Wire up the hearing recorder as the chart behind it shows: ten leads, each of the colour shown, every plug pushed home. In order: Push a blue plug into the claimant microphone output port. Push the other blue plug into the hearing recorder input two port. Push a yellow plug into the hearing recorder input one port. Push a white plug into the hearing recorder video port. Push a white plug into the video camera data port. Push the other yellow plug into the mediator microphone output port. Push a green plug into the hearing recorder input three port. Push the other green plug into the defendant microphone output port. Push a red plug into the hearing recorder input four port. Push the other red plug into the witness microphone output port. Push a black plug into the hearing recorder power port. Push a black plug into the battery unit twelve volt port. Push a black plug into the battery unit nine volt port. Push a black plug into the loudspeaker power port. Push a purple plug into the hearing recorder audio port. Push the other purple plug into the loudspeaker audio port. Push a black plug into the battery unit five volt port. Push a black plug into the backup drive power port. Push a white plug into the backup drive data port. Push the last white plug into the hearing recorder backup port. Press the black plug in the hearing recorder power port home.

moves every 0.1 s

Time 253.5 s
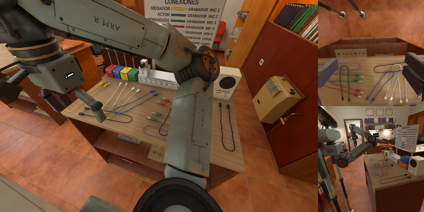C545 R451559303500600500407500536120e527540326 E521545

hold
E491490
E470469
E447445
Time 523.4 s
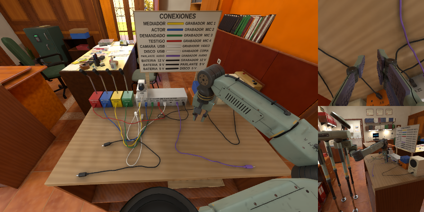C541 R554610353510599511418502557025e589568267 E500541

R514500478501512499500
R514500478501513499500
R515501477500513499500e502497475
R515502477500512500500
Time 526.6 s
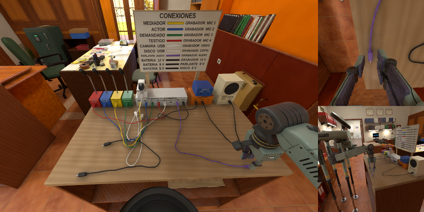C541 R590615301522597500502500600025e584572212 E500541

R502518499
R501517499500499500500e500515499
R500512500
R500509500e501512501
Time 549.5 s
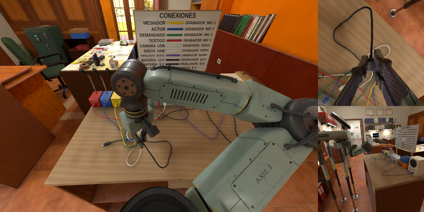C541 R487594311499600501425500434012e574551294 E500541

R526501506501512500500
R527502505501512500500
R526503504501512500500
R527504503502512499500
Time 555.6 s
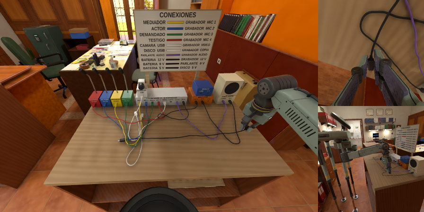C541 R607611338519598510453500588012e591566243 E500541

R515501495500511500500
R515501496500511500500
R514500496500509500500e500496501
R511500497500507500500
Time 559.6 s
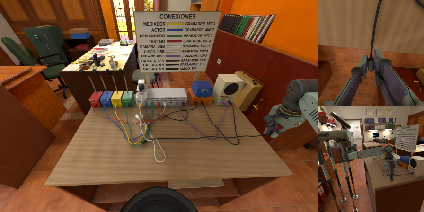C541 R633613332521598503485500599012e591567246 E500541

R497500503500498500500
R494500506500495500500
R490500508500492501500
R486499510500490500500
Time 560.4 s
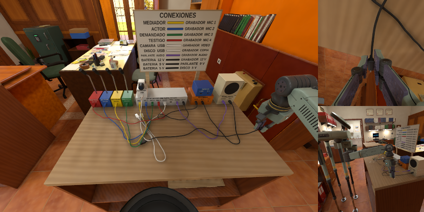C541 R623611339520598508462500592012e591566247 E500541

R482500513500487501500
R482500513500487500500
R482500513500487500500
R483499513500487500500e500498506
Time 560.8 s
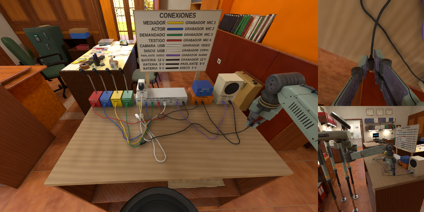C541 R616611345517598511445500584012e591568250 E500541

R483499513500487500500
R483499513500487500500
R481500513501487500500
R481499514501487500500
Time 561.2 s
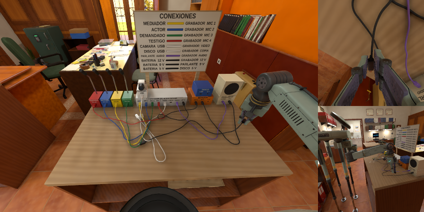C541 R609612350515598515431500572012e591568253 E500541

R481498514500486500500
R482499514499487501500
R483500514500487500500e499499510
R484501514500487500500
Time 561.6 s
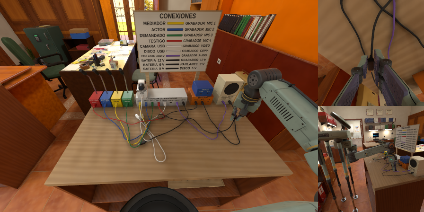C541 R601611356512598517418500557012e591569257 E500541

R483501515501486500500
R485501516501487500500
R486501516500487500500
R486501517500487500500
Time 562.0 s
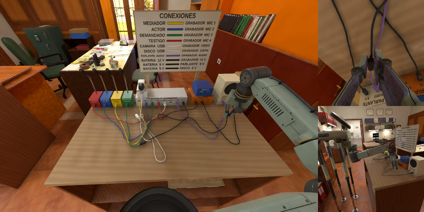C541 R594611363508598519408500540012e590570262 E500541

R486502517500487500500
R487503518501487500500e497501515
R489503519501487500500
R490503519501487500500
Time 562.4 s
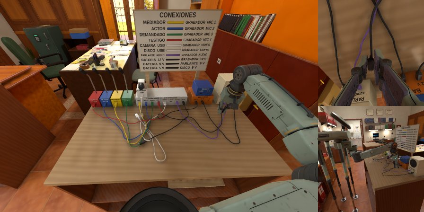C541 R589611370504598521402500522012e589570269 E500541

R490504519501487500500
R491504518500488500500
R491504517500489500500
R492504517501490500500
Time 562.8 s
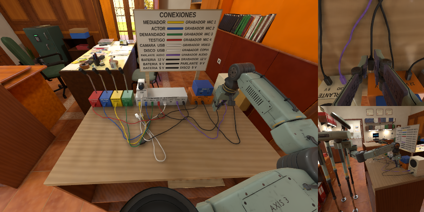C541 R585613378500598522400499504012e588572276 E500541

R494504516501492500500e496500514
R496503516500494500500
R498504515500496500500
R499505513
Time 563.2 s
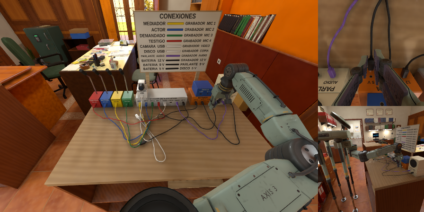C541 R583616384498598522400499495012e585573282 E500541

R499502512
R499501508
R499501505
hold
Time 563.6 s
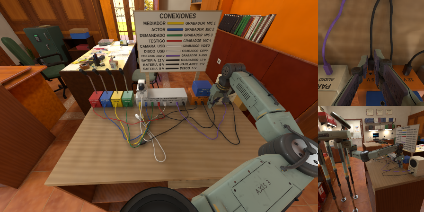C541 R583617388498598522400499495012e584574286 E500541

R500500501
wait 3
R500500501
R500500503
R500500504500500499500
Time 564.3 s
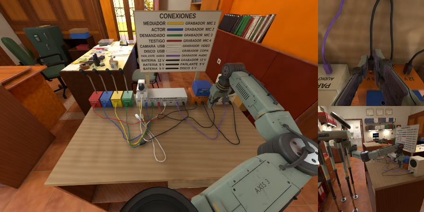C541 R583617389498598522400499495012e584574286 E500541

R500500504
R499500504
R500499503
R500499503
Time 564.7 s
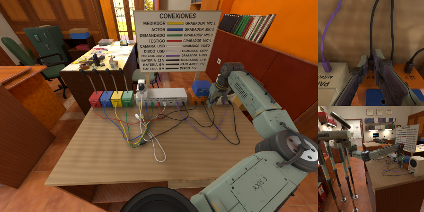C541 R583617390499598522400500495012e583574288 E500541

hold
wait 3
R500499502
R500499503
R500499505
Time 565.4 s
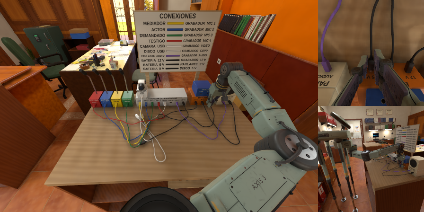C541 R583617391499598521400500495012e583574289 E500541

R500499506
R500499507
R500499507
R500499507
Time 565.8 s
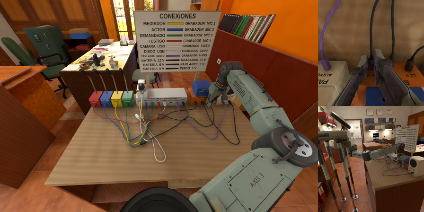C541 R583617392498598521400500495012e582574290 E500541

R499499506
hold
R500499506502500500500
hold
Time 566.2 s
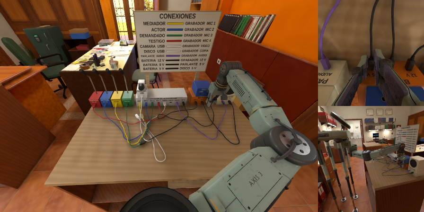C541 R583617392498598520400500494012e581574291 E500541

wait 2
R499499504
R500499502
R500500501
R500499500
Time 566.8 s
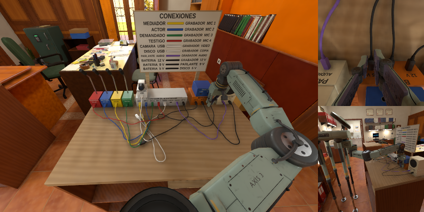C541 R583617392499598521400500494012e582574290 E500541

R500499499
hold
hold
R500499499500500500514
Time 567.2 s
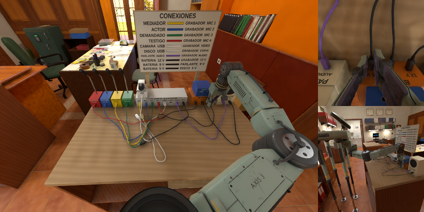C541 R583617392499598522400500494012e582574290 E500541

hold
hold
hold
hold
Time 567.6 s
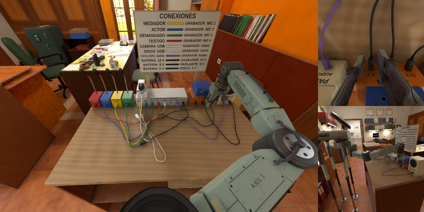C541 R583617392499598522400500494026e582574289 E500541

hold
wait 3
R500497498
R500493496
R501487493e502490494
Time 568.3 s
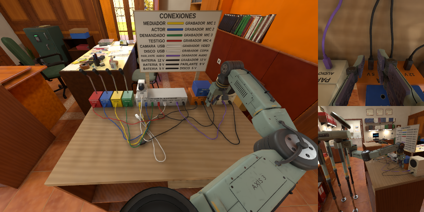C541 R583615391499598522400500494026e582573289 E500541

R500483490500499500500
R496481486500496500500
R491483483499493499500
R486490484499489499500
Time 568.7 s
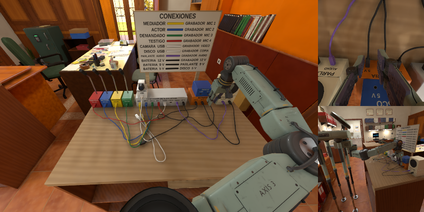C541 R581608385498598521401501488026e584570284 E500541

R481497486499486499500
R479502487499485499500
R479502488499484498500e502499494
R479501488498484498500
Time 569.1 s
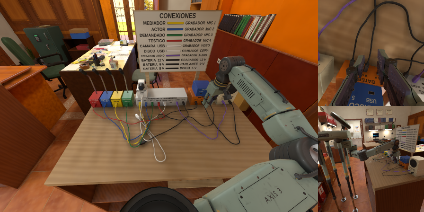C541 R572607379496598520406503466026e586569280 E500541

R478501488498485498500
R478501488499485499500
R479502488499484499500
R479502488499484499500e502500496
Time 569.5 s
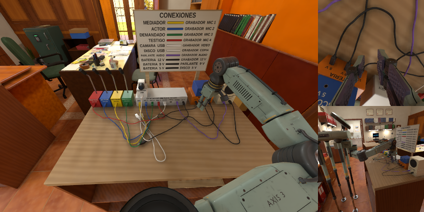C541 R563608374495598517416505446026e586570279 E500541

R478502488499485499500
R479502488499485498500
R480502487498484498500
R480501488498484499500
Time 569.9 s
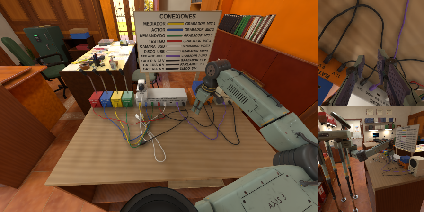C541 R554609369494599514430506428026e587571277 E500541

R479501489499484499500
R480502489499485498500e500499500
R479502488499485498500
R479502487499485499500
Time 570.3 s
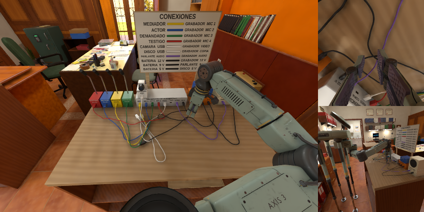C541 R546610364494599512448507415026e587571277 E500541

R480501488499484499500
R480501488498484498500
R480501488498484498500e498498503
R480501488499485499500
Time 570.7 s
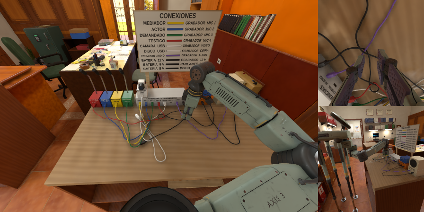C541 R538610359494599509469506405026e587570279 E500541

R480501488499485499500
R479501488499485498500
R479503488499485498500
R479502488499484499500e498498506
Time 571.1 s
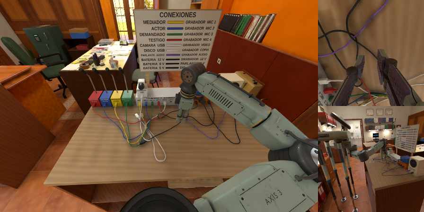C541 R529610354495600506491506401026e586571280 E500541

R480502488499485499500
R479502488499485498500
R479503488498485498500
R480501488498484499500
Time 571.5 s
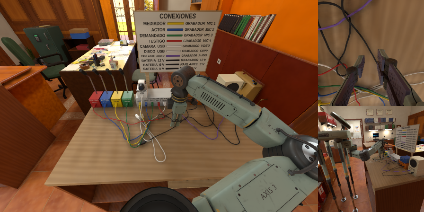C541 R520612349497600504513504401026e585571284 E500541

R480501487499484499500
R479502487499484498500e495497509
R479502488499485498500e494487507
R481502489499486499500e495481505
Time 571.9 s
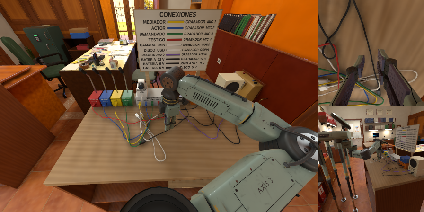C541 R512611344498600502535502406026e583568287 E500541

R483501489499487499500
R485501490499488499500
R488502493499490499500
R491501496500494499500
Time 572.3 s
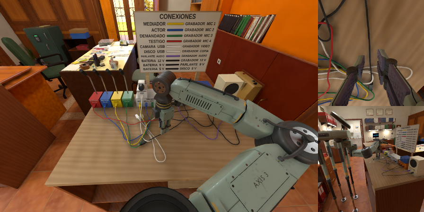C541 R506614340500600501549501413026e581567290 E500541

R494500497500496500500e497497503
hold
hold
R500500500
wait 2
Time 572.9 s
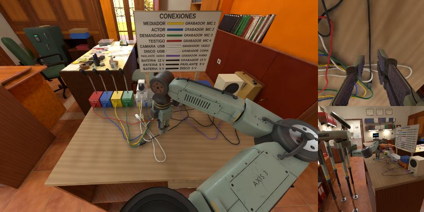C541 R505613339500600501551501414026e580566291 E500541

R500502501
R500504501
R499508501
R498511500
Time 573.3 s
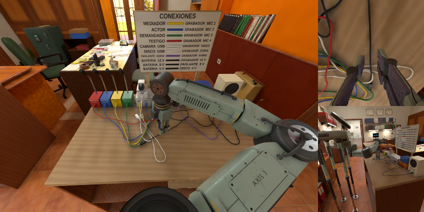C541 R505615340500600501551501414026e580567291 E500541

R498515500
R498517501
R499516501
R499513501
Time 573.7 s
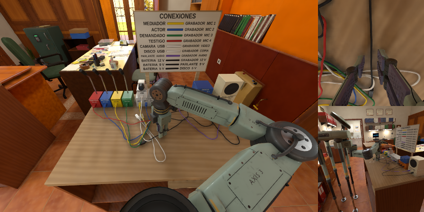C541 R504621340500600501551501414026e580570292 E500541

R500509500499500500500
R500506500e500499500
hold
hold
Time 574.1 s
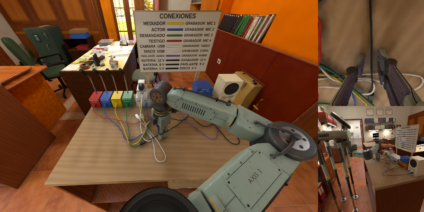C541 R504624340500600500551500414026e580571293 E500541

R501500500500500500474
hold
R500500500
hold
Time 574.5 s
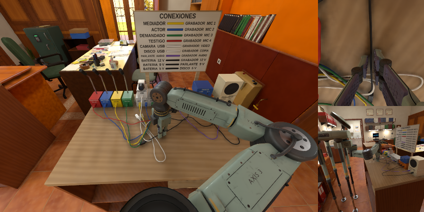C541 R504624340500600500551500414007e580571292 E500541

hold
hold
hold
hold
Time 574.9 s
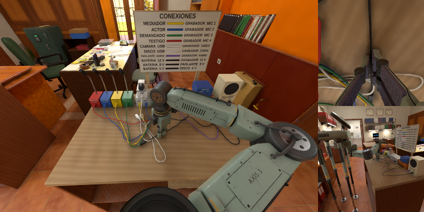C541 R504624340500600500551500414003e580571292 E500541

hold
hold
hold
hold
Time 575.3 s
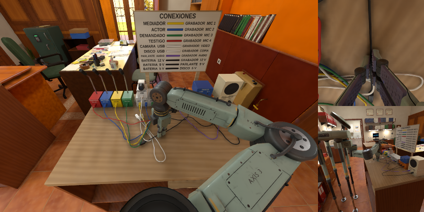C541 R504624340500600500551500414003e580571292 E500541

hold
R499499500501500499500
R499498499502500498500
R497495499502500496500
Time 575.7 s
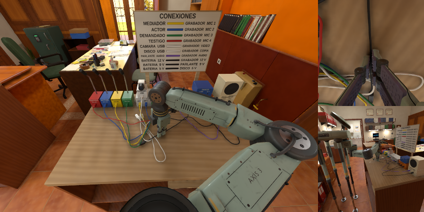C541 R504623340502600502551500414003e580570293 E500541

R495493498503500495500
R494491498504500494500
R494490498504500493500
R494490498504500492500
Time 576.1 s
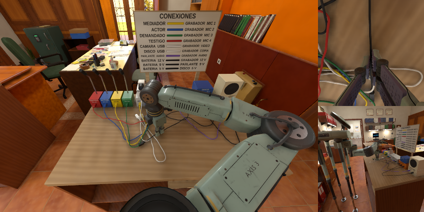C541 R501620339511599507551500414003e577564296 E500541

R493490497505500492500
R493490497505500492500
R494490497504500493500
R494490497504500493500
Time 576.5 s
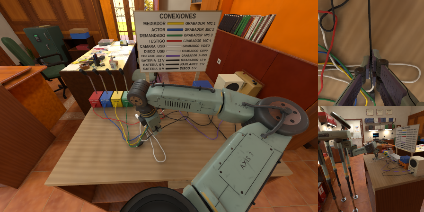C541 R498616338522597514551500414003e571557301 E500541

R493490497504500492500
R492490498504500492500
R492490498504500492500e481479509
R493491498505500493500
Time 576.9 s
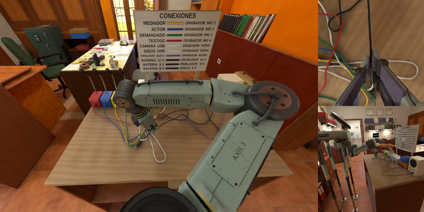C541 R495611337533592520551500414003e564548305 E500541

R493491498505500493500
R493491498504500493500
R494492497503500494500
R496494498502500496500
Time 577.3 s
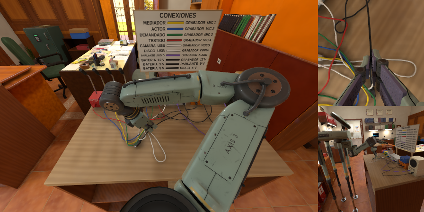C541 R493607336541588525551500414003e557542308 E500541

R498497499501500497500
hold
R500499500
hold
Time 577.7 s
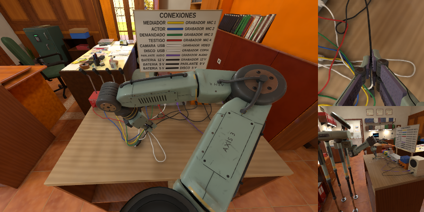C541 R492606336543587525551500414003e555540309 E500541

R500500500501500500500
hold
hold
hold
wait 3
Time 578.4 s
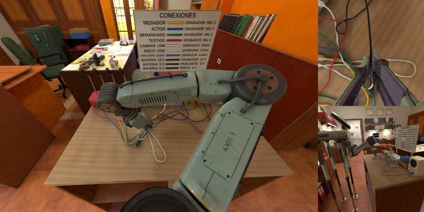C541 R492607336543587526551500414003e555540309 E500541

R500499500500499499500
R499498499502498498500
R498497499504497496500
R498496499505495495500
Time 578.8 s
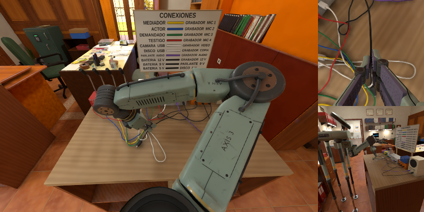C541 R492606336545584531554501416003e553539309 E500541

R497495500506494493500
R497494499508494493500
R497494499508493492500e487494507
R498494499508493492500e489503511
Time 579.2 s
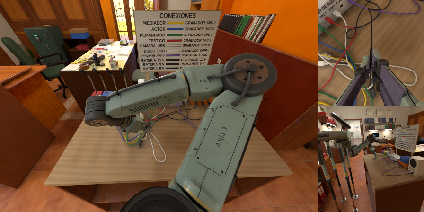C541 R491604335550575544563504422003e548536311 E500541

R497494499508493492500
R497494499508494492500
R497493498508494492500
R497493499508493492500
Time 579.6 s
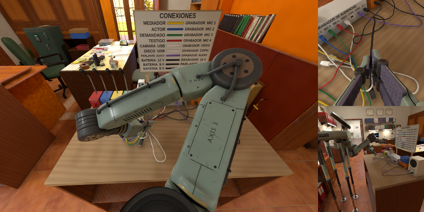C541 R490601335553563557570505429003e542534314 E500541

R499492502507493493500
R499490506506495494500e493495501
R502489508504497496500
R505490509503498497500
